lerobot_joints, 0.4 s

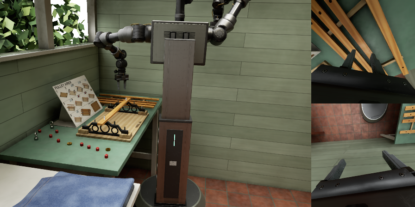R joints -21 146 38 117 -63 45 158, 429 -317 563, 0 0 -100, 0 100 0, 110. L joints 76 59 -110 99 -59 -11 -20, 428 443 114, -1 0 -100, 54 -84 0, 44. Torso joints 935. Base. Camera -1683 90 642, 96 3 -30, 4 -100 3
{"right_j1.pos": -21.4, "right_j2.pos": 146.4, "right_j3.pos": 37.9, "right_j4.pos": 116.9, "right_j5.pos": -62.6, "right_j6.pos": 44.7, "right_j7.pos": 158.5, "right_grip.pos": 100, "left_j1.pos": 75.8, "left_j2.pos": 59.4, "left_j3.pos": -110.0, "left_j4.pos": 98.8, "left_j5.pos": -59.3, "left_j6.pos": -11.2, "left_j7.pos": -19.6, "left_grip.pos": 40, "t1.pos": 935.2, "forward.pos": 0.0, "left.pos": 0.0, "turn_left.pos": 0.0}

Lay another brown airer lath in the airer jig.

{"right_j1.pos": -21.5, "right_j2.pos": 146.4, "right_j3.pos": 37.9, "right_j4.pos": 116.9, "right_j5.pos": -62.6, "right_j6.pos": 44.7, "right_j7.pos": 158.4, "right_grip.pos": 100, "left_j1.pos": 71.1, "left_j2.pos": 48.4, "left_j3.pos": -108.9, "left_j4.pos": 59.9, "left_j5.pos": -54.9, "left_j6.pos": 5.3, "left_j7.pos": -6.7, "left_grip.pos": 40, "t1.pos": 935.8, "forward.pos": 0.2, "left.pos": 0.0, "turn_left.pos": 0.0}
